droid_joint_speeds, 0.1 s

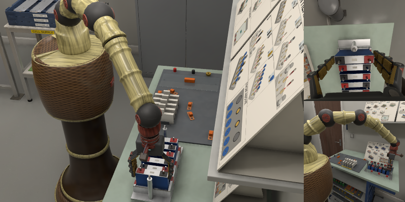R joints 52 57 19 49 0 54 -139, 509 -619 102, -1 0 -100, -100 6 1, 119. Torso joints 407. Base. Camera 707 -1544 1136, -16 79 -59, 99 16 -4

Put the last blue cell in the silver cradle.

[0.00, 0.09, 0.02, -0.03, 0.00, -0.08, 0.00, 0.17, 0.000, 0.000, 0.000, 0.00]
